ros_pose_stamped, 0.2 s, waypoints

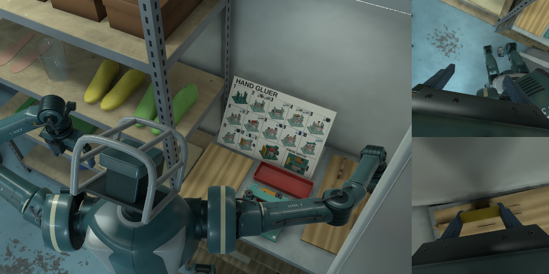R 306 -777 107, -15 -31 -94, -90 43 0, 74. L 229 221 432, 0 0 -100, -34 -94 0, 110. Base. Camera -471 -205 1421, 62 3 -79, 2 -100 -2
right_pose: {position: {x: 0.3056, y: -0.7766, z: 0.1074}, orientation: {x: 0.527, y: -0.832, z: 0.093, w: 0.148}}
right_gripper: {position: 0.0738}
left_pose: {position: {x: 0.2292, y: 0.2213, z: 0.4319}, orientation: {x: -0.985, y: 0.173, z: 0.001, w: 0.000}}
left_gripper: {position: 0.1100}
base: {forward: 0.0000, left: 0.0000, turn_left: 0.000}

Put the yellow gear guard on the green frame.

right_pose: {position: {x: 0.3067, y: -0.7750, z: 0.1184}, orientation: {x: 0.526, y: -0.832, z: 0.094, w: 0.148}}
right_gripper: {position: 0.0638}
left_pose: {position: {x: 0.2291, y: 0.2214, z: 0.4319}, orientation: {x: -0.985, y: 0.173, z: 0.001, w: 0.000}}
base: {forward: 0.0001, left: 0.0001, turn_left: 0.000}
